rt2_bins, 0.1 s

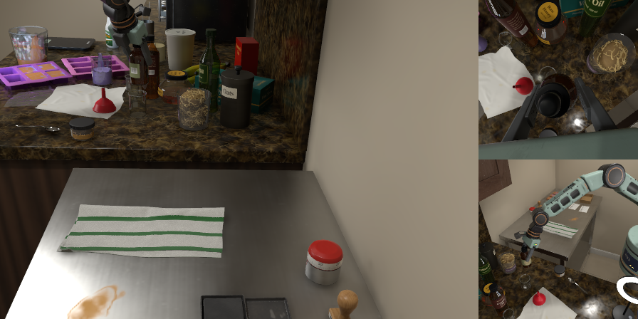R 808 -95 193, 46 13 -88, 28 -96 0, 51. Camera -46 -1138 576, 70 55 -45, 64 -77 6

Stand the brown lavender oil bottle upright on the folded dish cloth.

0 116 113 127 128 128 122 124
